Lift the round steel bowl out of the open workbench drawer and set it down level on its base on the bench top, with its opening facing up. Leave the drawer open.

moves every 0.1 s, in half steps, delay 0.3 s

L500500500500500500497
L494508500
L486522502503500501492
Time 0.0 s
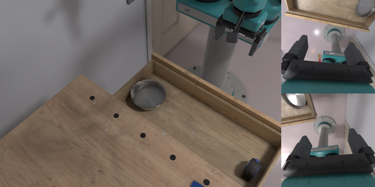C554 R477649463500600500422500563094 L563640389500600500422500563094

L472542505504500505500
L459560505504500507491
L447576507507500508500
L442586508508500510490
L440590509508500510500
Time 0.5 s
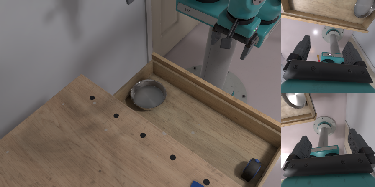C554 R477649463500600500422500563094 L557648389497600503422496563074

L442588510508502510490
L442588510508502510500
L442588510508500510490
L442590510508500510500
L444590510508500510494
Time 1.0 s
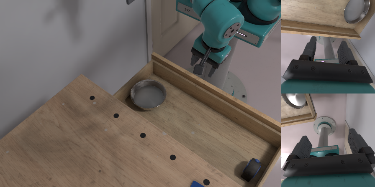C554 R477649463500600500422500563094 L541672392489599510424485563055

L447592511508500510500
L449590512508500510500
L447592513508500510500
L450594514508500510500
L457590516505500509500
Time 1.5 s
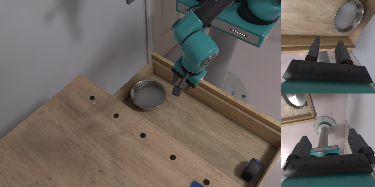C554 R477649463500600500422500563094 L527697395480596517426474561040

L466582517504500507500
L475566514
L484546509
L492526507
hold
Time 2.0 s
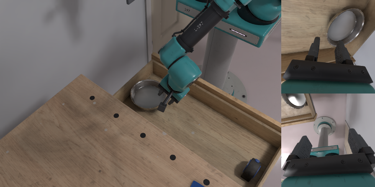C554 R477649463500600500422500563094 L516720399474594522428466560040

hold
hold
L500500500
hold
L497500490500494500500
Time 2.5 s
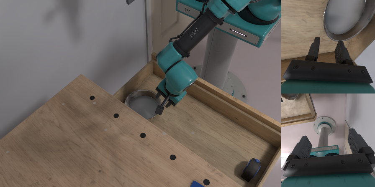C554 R477649463500600500422500563094 L515723400474594522428466560040

L493500477500486500500
L488504462500478500500
L483510455501474502500
L482522464501474502500
L481534481500478500500
